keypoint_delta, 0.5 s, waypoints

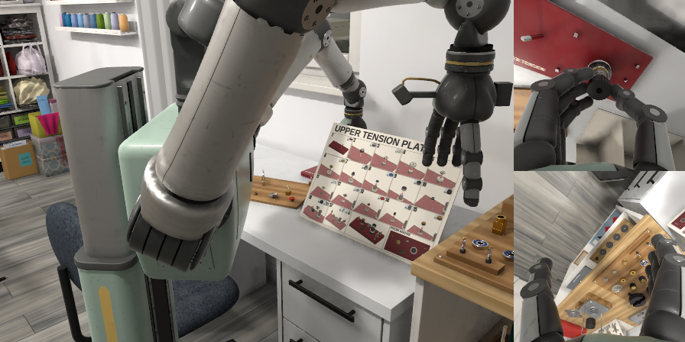R 280 253 629, 0 100 0, 11 0 99, 126, tips 0 -75 145, 23 74 147, 0 74 147, -23 74 147. L 303 531 1487, 0 100 0, 88 0 -48, 26, tips 0 22 145, 23 -16 145, 0 -22 147, -23 -15 146. Base. Camera 629, -1 35 94, 100 4 0

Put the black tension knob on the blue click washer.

R500500500 L499501502462500492533499509t500494498i500499500m500508498r500499500 B500500500
